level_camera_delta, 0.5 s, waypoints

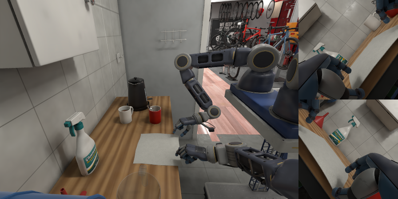R 133 506 645, -57 82 -10, -81 -58 -14, 25, tips 13 13 105, 13 65 105, 5 37 62, -8 34 56. L 120 507 474, -54 82 19, 77 57 -27, 26, tips 13 -13 104, 13 -65 105, 5 -37 62, -8 -34 56. Camera 531, -2 42 91, 100 5 0

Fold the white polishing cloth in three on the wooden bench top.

R499529500500500500501t500500500i500500500m500500500r500500500 L498528500500500500499t500501500i500500500m499500500r499500500
